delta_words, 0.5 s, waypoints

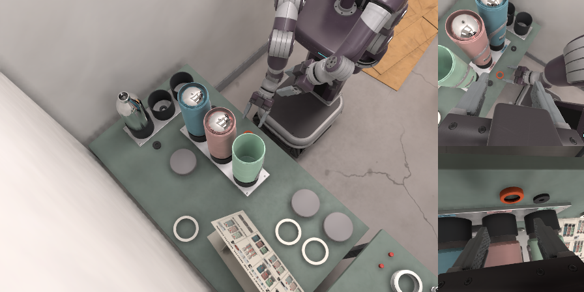R 93 1489 672, -42 62 -66, 85 2 -52, 72. L 184 1081 626, -57 79 24, 40 0 92, 72. Base. Camera 1574, -4 94 35, 100 4 0

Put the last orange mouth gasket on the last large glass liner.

R right 4 down 7 near 3 tipaway 1 cw 4 tipright 1 L right 2 up 1 near 1 tipaway 0
